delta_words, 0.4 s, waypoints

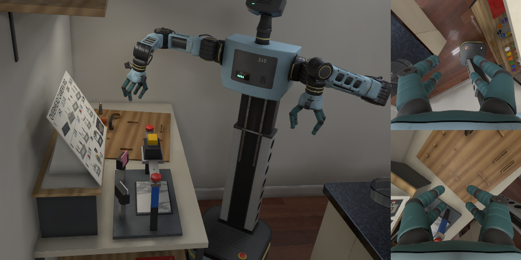R -227 669 1588, -19 98 10, 67 6 74, 39, tips 18 -27 131, 19 27 131, -19 28 131, -19 -28 131. L 454 579 1212, 0 100 0, -89 0 46, 60, tips 19 38 131, 19 -38 131, -19 -37 131, -19 38 131. Base. Camera 978, 4 46 89, 100 -9 0

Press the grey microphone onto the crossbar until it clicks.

R left 74 down 22 away 153 tipaway 5 ccw 14 tipleft 4 close 2t500500500i500499500m500500500r500501500 L right 0 open 1t500500500i500501500m500500500r500500500 B500500500
